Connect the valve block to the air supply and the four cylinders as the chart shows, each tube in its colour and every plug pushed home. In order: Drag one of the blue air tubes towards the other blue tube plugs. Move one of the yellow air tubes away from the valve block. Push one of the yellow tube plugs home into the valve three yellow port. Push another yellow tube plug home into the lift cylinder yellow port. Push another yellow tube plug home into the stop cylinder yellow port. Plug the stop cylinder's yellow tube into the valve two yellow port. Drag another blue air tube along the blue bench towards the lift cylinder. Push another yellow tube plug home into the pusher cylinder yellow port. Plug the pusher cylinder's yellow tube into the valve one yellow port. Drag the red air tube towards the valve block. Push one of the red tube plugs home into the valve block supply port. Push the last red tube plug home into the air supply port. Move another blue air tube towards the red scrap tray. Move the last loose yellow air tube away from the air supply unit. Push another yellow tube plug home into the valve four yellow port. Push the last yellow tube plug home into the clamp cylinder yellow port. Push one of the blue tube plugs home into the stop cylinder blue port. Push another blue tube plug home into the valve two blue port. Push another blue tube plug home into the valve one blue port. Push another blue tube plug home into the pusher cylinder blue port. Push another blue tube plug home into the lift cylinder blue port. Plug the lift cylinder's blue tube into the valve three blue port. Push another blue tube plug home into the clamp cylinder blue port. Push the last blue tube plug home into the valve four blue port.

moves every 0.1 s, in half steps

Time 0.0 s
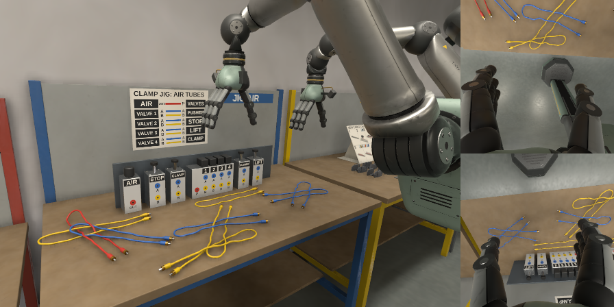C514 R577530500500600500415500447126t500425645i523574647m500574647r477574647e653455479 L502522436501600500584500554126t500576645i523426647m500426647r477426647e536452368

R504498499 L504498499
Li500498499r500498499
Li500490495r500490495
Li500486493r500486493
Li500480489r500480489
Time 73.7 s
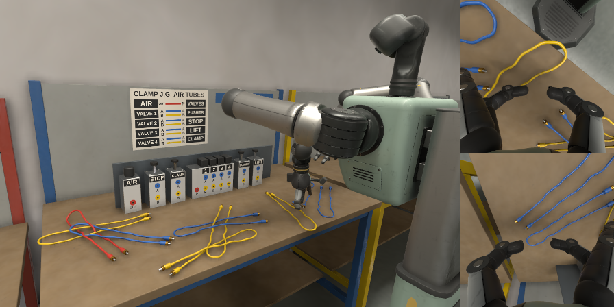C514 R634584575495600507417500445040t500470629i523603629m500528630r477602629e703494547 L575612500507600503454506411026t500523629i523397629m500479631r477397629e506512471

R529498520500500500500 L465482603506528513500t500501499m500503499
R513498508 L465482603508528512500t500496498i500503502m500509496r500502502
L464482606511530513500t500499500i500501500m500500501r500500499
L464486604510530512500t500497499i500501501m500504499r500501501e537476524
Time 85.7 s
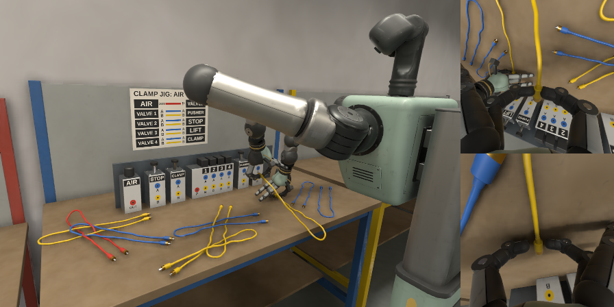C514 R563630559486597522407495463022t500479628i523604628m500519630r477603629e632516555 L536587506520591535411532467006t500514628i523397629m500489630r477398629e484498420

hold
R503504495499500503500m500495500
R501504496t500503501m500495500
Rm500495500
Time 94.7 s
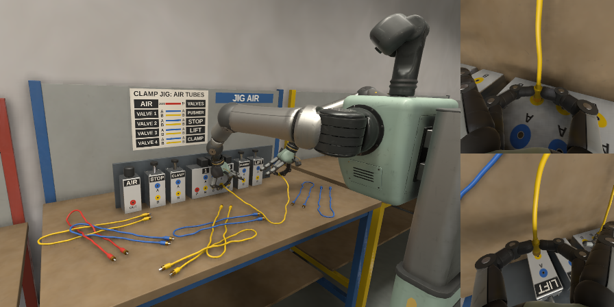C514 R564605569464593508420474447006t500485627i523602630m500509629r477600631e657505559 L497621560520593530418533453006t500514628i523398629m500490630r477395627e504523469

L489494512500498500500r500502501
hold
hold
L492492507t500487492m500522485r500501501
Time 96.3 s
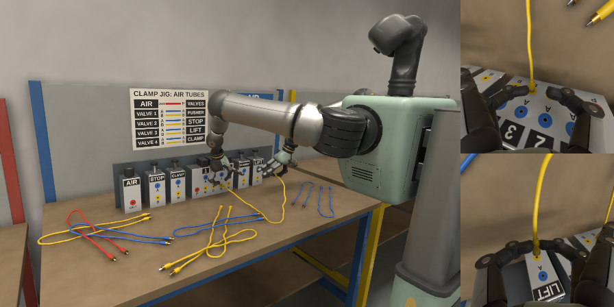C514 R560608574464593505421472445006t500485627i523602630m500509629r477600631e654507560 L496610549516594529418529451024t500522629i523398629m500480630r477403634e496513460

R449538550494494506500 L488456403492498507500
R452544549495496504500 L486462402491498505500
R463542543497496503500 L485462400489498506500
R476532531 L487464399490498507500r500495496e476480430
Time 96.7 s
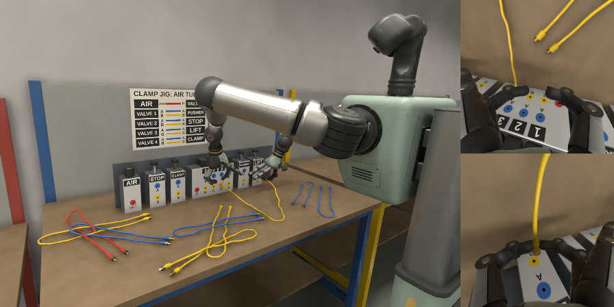C514 R550618584461592500424468444006t500485627i523602630m500509629r477600631e643516559 L492602528511597523417522448024t500522628i523398629m500480630r477402633e489504443

R488522521 L486462397490500509500r500498498
R497510509 L487460399492500507500r500497498
L487460399492498507500r500496496
L487464399490498507500r500496496
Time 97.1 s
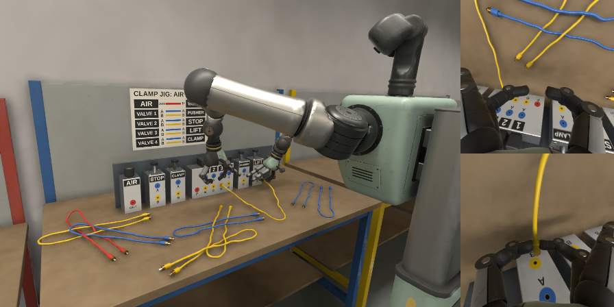C514 R549620586461592500424468444006t500485627i523602630m500509629r477600631e640519558 L489595509506598518417515447024t500522628i523398629m500480630r477400632e484500424

R502500499 L488464401490498507500
R502500499 L486464404490498507500
L488466407490498507500e502488434
L489468418492498507500
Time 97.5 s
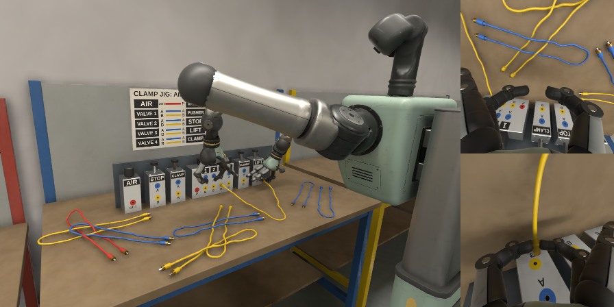C514 R549620586461592500424468444006t500485627i523602630m500509629r477600631e640520558 L486587488500599512417507445024t500522628i523398629m500480630r477398629e484498407

L492472429492498507500e505494456
L494480449491498505500e505490477
L496486468493500504500e503492491
L499492484e502494499
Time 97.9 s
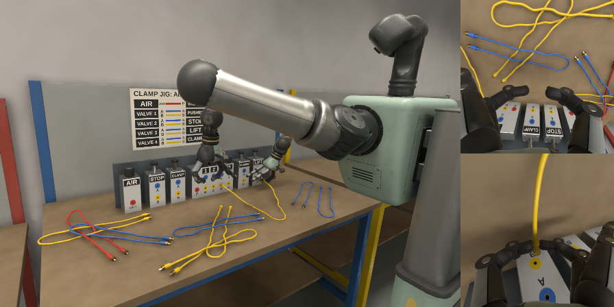C514 R549620586461592500424468444006t500485627i523602630m500509629r477600631e640520558 L484583475496600507417501444024t500522628i523398629m500480630r477398629e485497398

hold
hold
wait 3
R504496501
hold
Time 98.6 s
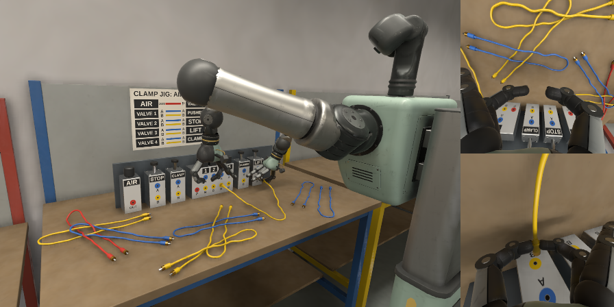C514 R549620586461592500424468444006t500485627i523602630m500509629r477600631e640519558 L483583475496600507417500444024t500522628i523398629m500480630r477398629e485497398

hold
hold
R504498507498494501500
R505496515496490501500
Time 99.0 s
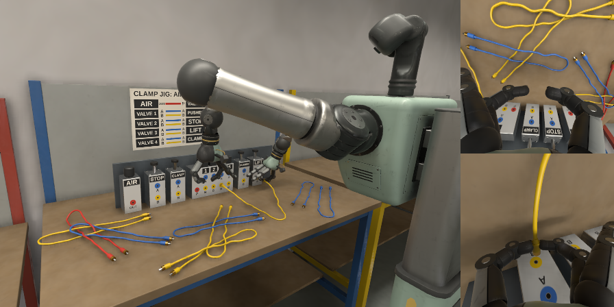C514 R549620587461592499425467442006t500485627i523602630m500509629r477600631e640520558 L483583475496600507417500444024t500522628i523398629m500480630r477398629e485497398

R499496517498492501500
R493498517
R490498516
R492496513
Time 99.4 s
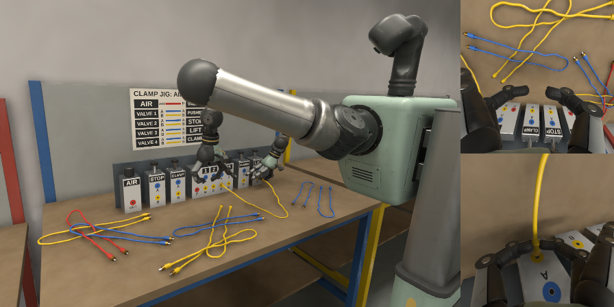C514 R547620591461592497427467440006t500485627i523602630m500509629r477600631e636521557 L483583475496600507417500444024t500522628i523398629m500480630r477398629e485497398

R495496510
R498498507
hold
hold
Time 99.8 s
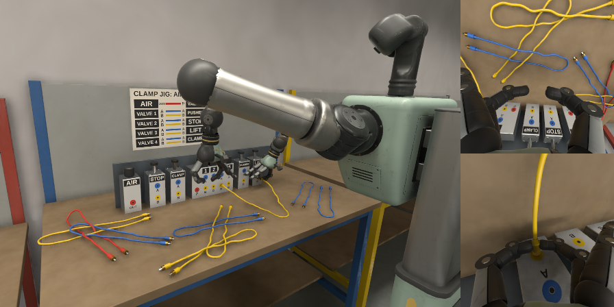C514 R546620592461592497427467440006t500485627i523602630m500509629r477600631e634522556 L483583475496600507417500444024t500522628i523398629m500480630r477398629e485497398

hold
R500496506
R497496511
R496496514
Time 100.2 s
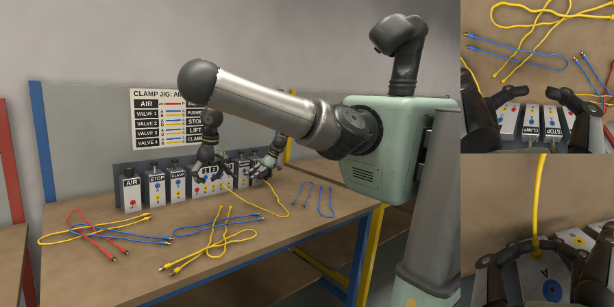C514 R546620593461592497427467440006t500485627i523602630m500509629r477600631e634522556 L484583475496600507417500444024t500522628i523398629m500480630r477398629e485497398

R496496514
R495496516
R493496519
hold
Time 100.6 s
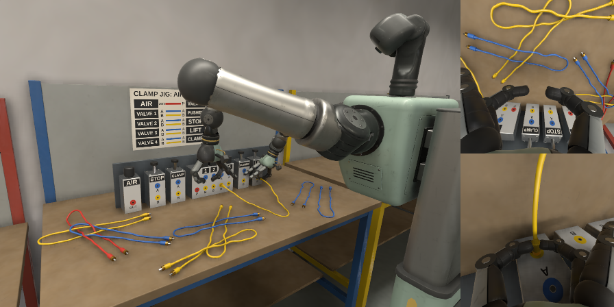C514 R545620594461592497427467440006t500486627i523602630m500510629r477601631e632523555 L484583475496600507417500444024t500522628i523398629m500480630r477398629e485497398

hold
Rr500506494
hold
Rt500513492m500478485r500505496 L503500503
R499494511t500505498i500501500m500491496r500501500 L509506514503510501500
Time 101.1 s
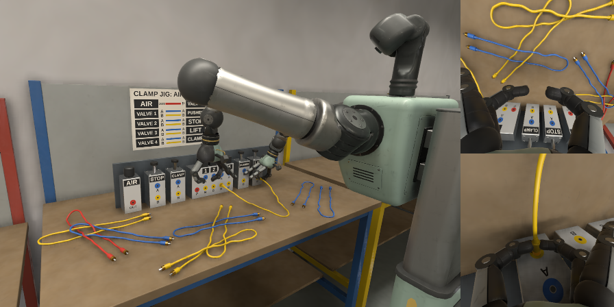C514 R545620594461592497427467440006t500485627i523602630m500510629r477603629e632523555 L484583475496600507417500444024t500522628i523398629m500480630r477398629e485497399

R501494508t500499500i500501500m500499500r500498502 L514516531505520503500
R502496508m500500501 L524528555507530502500
Rt500499499m500500499 L532540576509538501500
R504498505t500499499i500499501m500500499 L538548587511544503500e493520569
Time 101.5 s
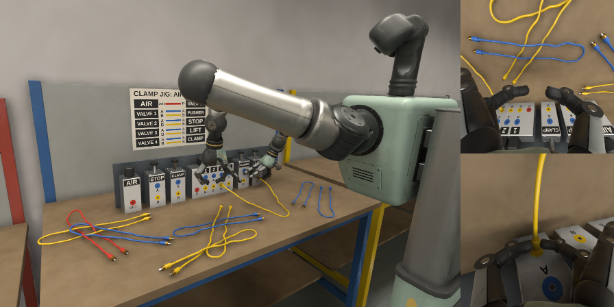C514 R545620594461592497427467440010t500484628i523603629m500511631r477603629e632523555 L487588484496599511409501459024t500522628i523398629m500480630r477398629e484497407

Rt500497500m500502499 L540548592513546502500
R505498503t500493501m500508499 L539548590512546498500
R506496500m500510499r500499501 L537544583512542498500
R514484498t500496501m500508500r500500499e504484501 L534540573511538496500
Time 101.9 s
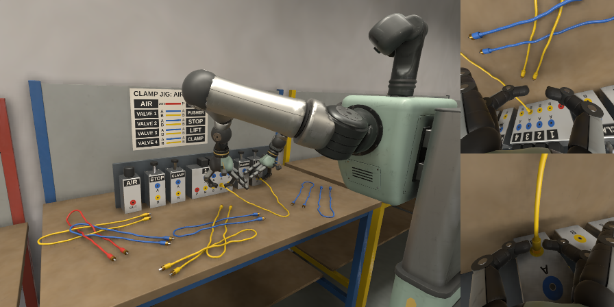C514 R545620594461592497427467440020t500479628i523602630m500517630r477603629e633522555 L496600506503598520400503496024t500522628i523398629m500480630r477398629e484502423

R525468492499502498500t500499501m500503501 L526530557510530497500
R548454485501502496500r500500499 L520518536508524498500
R573448479500502494500i500500499r500503497 L513508521506518498500
R594450479501502491500 L507502508
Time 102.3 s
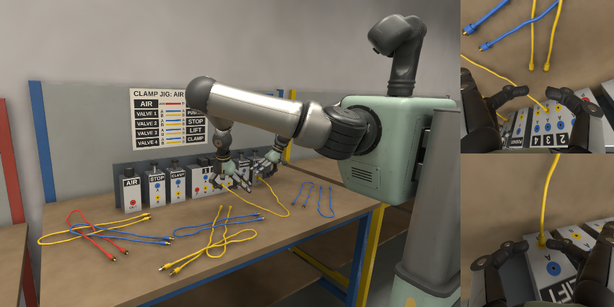C514 R552613592463593498426469440025t500478628i523602630m500521630r477599632e643513558 L500605515509597524401505514024t500522628i523398629m500480630r477398629e484505430

R607456479503502489500i500501499r500504496e583462511
R609462480502502487500r500504496e584472507
R610462482502500487500i500502498e580470500
R612462482502502487500i500503497e580466494
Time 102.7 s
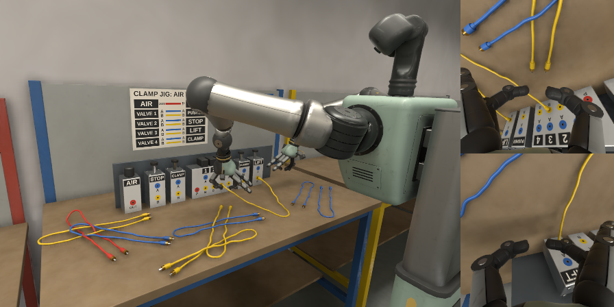C514 R578603588471596501423477441024t500478629i523600631m500520630r477599632e663504560 L500605516509597524401505516024t500522628i523398629m500480630r477398629e484505430

R613462479502502487500i500503497e579470490
R611462480502502487500e581486489
R611464480502502487500i500503497e582498487 L502498499
R614464481502502487500i500504496e580494481
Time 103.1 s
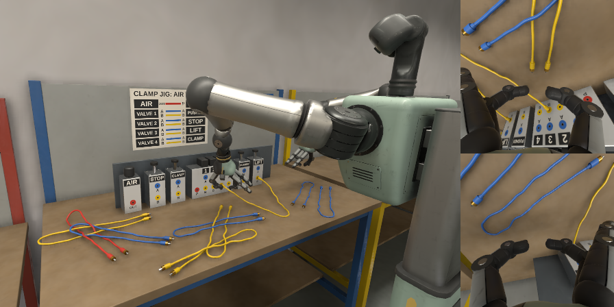C514 R602595583479598504420485442024t500478629i523600632m500520630r477599632e683500557 L500605516509596525401505516024t500522628i523398629m500480630r477398629e484505430

R612462482502504487500e574486475
R605464481502504487500i500504496
R599466481502502487500
R583472484502502487500
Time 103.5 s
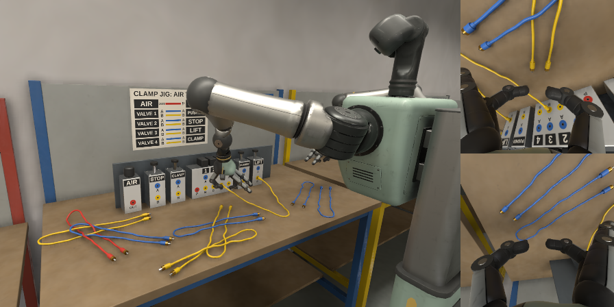C514 R625587580488599506418494443024t500478629i523600632m500520630r477599632e701499551 L500605516509596525401505516024t500522628i523398629m500480630r477398629e484505430

R569476487501502489500e536492480
R549484491499502492500e520488485
R534488494500502494500
R515494495501502496500
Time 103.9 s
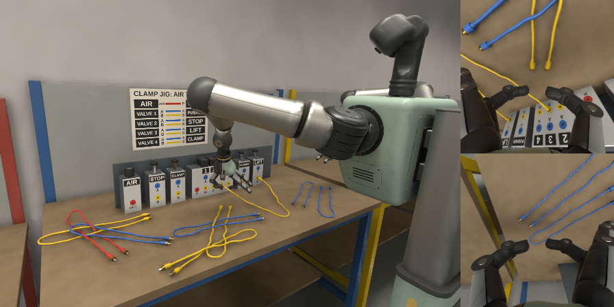C514 R636584578493600507417498444024t500478629i523600632m500520630r477599632e708498547 L500605516509597524401505516024t500522628i523398629m500480630r477398629e484505430

hold
hold
hold
R501498497
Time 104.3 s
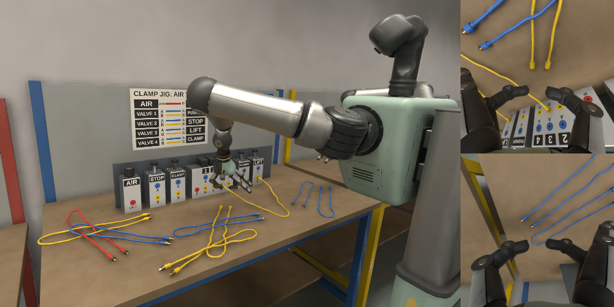C514 R637584578494600507417499445024t500478629i523600632m500520630r477599632e708498547 L500605516509597524401505516024t500522628i523398629m500480630r477398629e484505430

L501498496
R499498496
R499498496
hold
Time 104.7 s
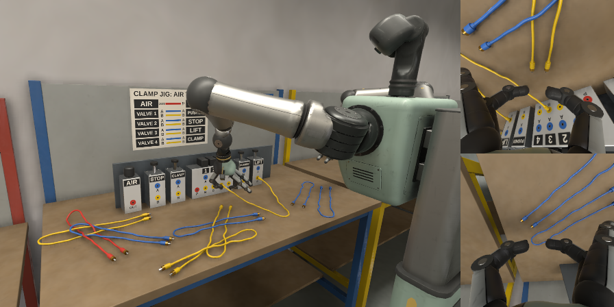C514 R637584577495600507417499445024t500478629i523600632m500520630r477599632e708498547 L500605516509597524401505516024t500522628i523398629m500480630r477398629e484505430

L499498498
hold
B503500500
B510502500
B517503500
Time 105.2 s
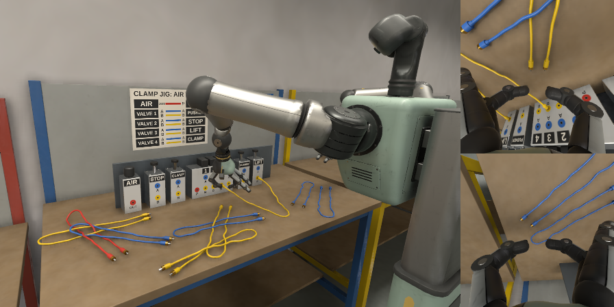C514 R635583579494600508417499445024t500478629i523600632m500520630r477599632e706498548 L499605518509596525401505516024t500522628i523398629m500480630r477398629e483505431

B516502500
L496504501
hold
hold
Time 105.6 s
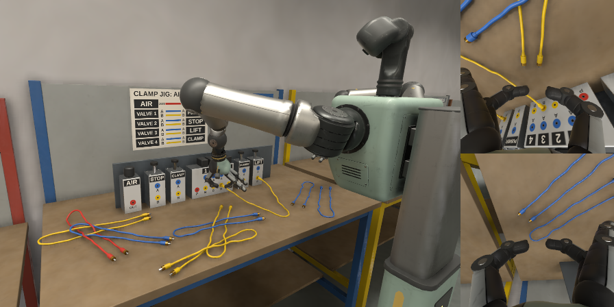C514 R632584583495600507417500445024t500478629i523600632m500520630r477599632e704498551 L495606521510597524401506516024t500522628i523398629m500480630r477398629e480505434

hold
hold
R495504506499500498500
R497502503
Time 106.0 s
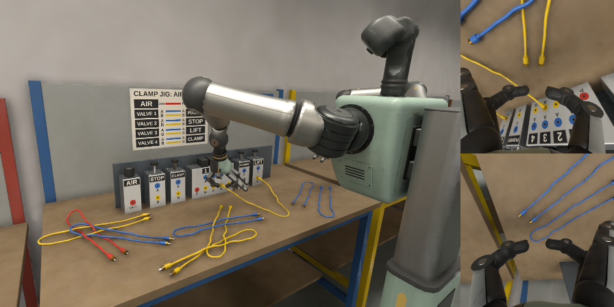C514 R633584582495600507417500445024t500478629i523600632m500520630r477599632e703498551 L496606521509597524401505516024t500522628i523398629m500480630r477398629e481505434

hold
hold
hold
L501514496
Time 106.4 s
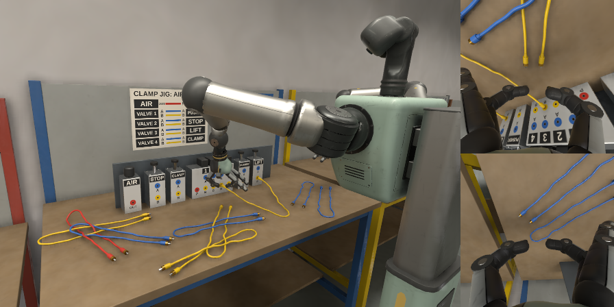C514 R633583582495600508417500445024t500478629i523600632m500520630r477599632e704498551 L497605520509596525401505516024t500522628i523398629m500480630r477398629e481505434

L501530496
L499536496500502500500
L499528498
L501514497
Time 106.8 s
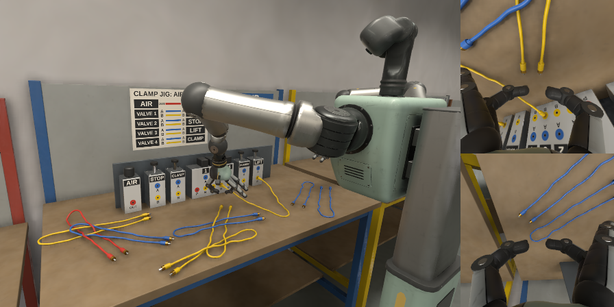C514 R633584582495600507417500445024t500478629i523600632m500520630r477599632e703497551 L496613520510597524402506517024t500522628i523398629m500480630r477398629e480509435

L501502497
L501498497
hold
hold
L499512498
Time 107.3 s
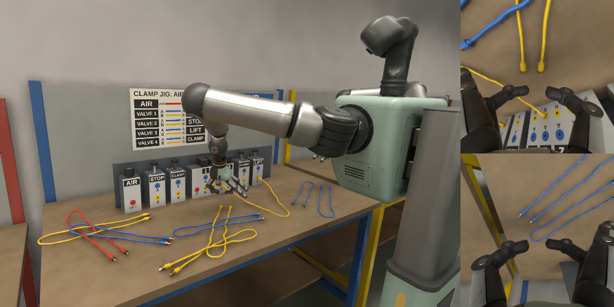C514 R633584582495600507417500445024t500478629i523600632m500520630r477599632e703497551 L496613520509597524402505517024t500522628i523398629m500480630r477398629e480509435

L497526497501500497500
L494540495500498494500
L492544496500498494500
L495544497499500496500
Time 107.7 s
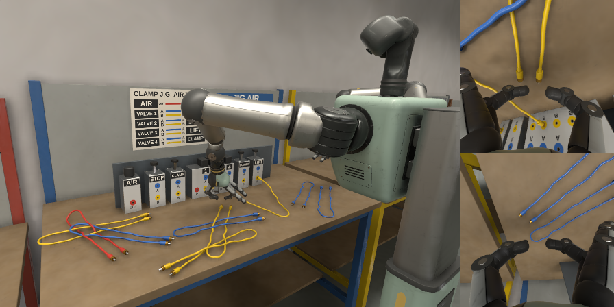C514 R633584582495600507417500445024t500478629i523600632m500520630r477599632e703497551 L495621520513596524402509516024t500522628i523398629m500480630r477398629e480514436

L497542499499500498500
L499534498501500497500
L499526498
L499520498
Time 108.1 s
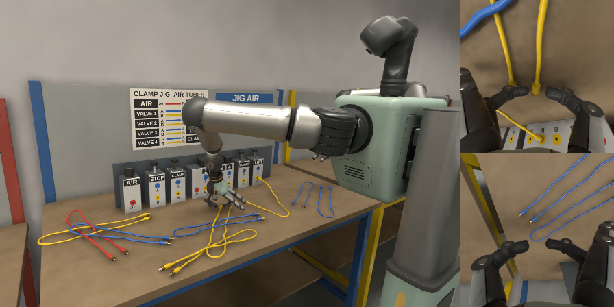C514 R633584582495600507417500445024t500478629i523600632m500520630r477599632e703498551 L495629520514596524402511516024t500522628i523398629m500480630r477398629e480519438

L501514497e501522504
L501508497
Lt500500501
hold
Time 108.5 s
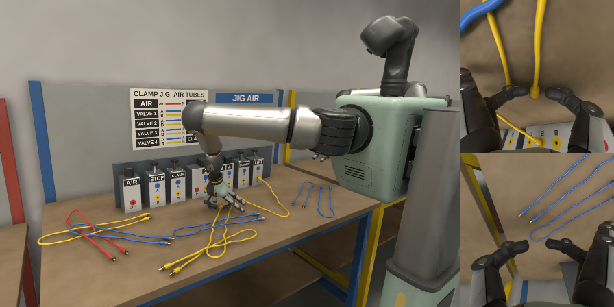C514 R633584582495600507417500445024t500478629i523600632m500520630r477599632e703497551 L495630520514596525402510516023t500521628i523398629m500480630r477398629e480521438

Lm500500501
Lt500501502
hold
hold
